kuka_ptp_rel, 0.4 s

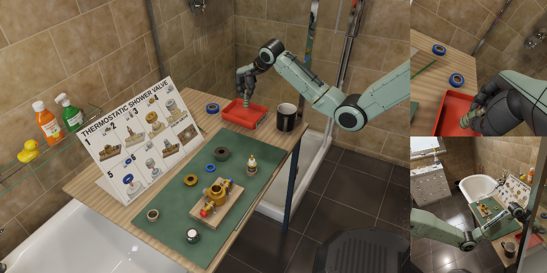R joints 16 27 93 -11 -85 17, 707 -196 949, 0 1 -100, 82 -57 -1, 10, tips 19 40 148, 31 69 149, 8 70 150, -14 52 67. Torso joints 669. Camera 342 872 1691, 36 -67 -65, -91 -41 -9

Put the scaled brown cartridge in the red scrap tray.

PTP_REL {A1 0.36, A2 -1.98, A3 -4.65, A4 0.02, A5 6.55, A6 0.97}
GRIP(0.0)
